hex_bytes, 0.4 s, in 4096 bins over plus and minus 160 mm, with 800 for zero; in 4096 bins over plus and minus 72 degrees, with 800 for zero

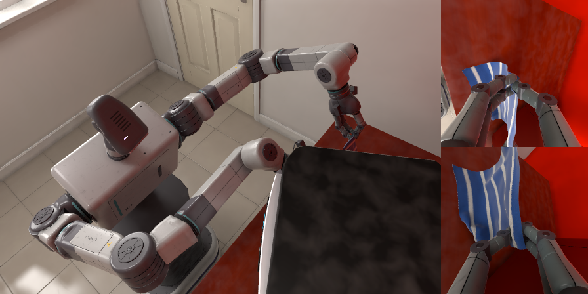R 221 812 493, 76 65 0, 57 -66 -50, 0, tips 0 -5 146, 12 3 147, -12 4 147. L 347 795 651, 38 87 -32, 66 -50 -57, 0, tips 0 3 146, 12 -4 146, -12 -4 147. Camera 1868, -7 78 62, 100 9 0

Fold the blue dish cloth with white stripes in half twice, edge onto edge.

A297D744D92B86D8AAFFF8008008008008008008008008007F17254188457F9801FFF800800800800800800800800800
